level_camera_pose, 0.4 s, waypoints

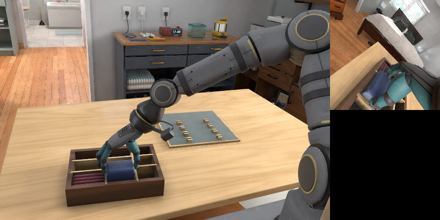R -84 425 550, 0 100 2, -97 0 -22, 64, tips 13 2 104, 18 77 105, 3 78 105. Base. Camera 503, 3 43 90, 100 -6 0
R479606387500600502403500478064t500500500i500500500m500500500 B500500500

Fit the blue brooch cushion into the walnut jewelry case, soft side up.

R479609388500600502403500478049t501506501i500497501m500498500
